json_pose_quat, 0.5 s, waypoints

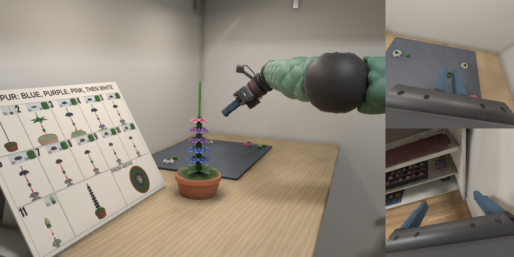R 454 -242 565, 84 0 -54, 0 -100 0, 110. L 987 -4 910, 77 0 -64, 0 -100 0, 13. Base. Camera 492 1173 1082, 46 -87 -18, -88 -47 1
{"right": {"position": [0.454, -0.242, 0.565], "rotation": [0.000, 0.878, 0.000, 0.479], "gripper": 0.110}, "left": {"position": [0.987, -0.004, 0.910], "rotation": [0.001, -0.905, 0.000, -0.425], "gripper": 0.013}, "base": [0.000, 0.000, 0.000]}

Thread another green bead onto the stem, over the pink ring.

{"right": {"rotation": [0.000, 0.878, 0.000, 0.478]}, "left": {"position": [0.940, 0.100, 0.954], "rotation": [0.027, -0.905, -0.057, -0.420], "gripper": 0.010}}
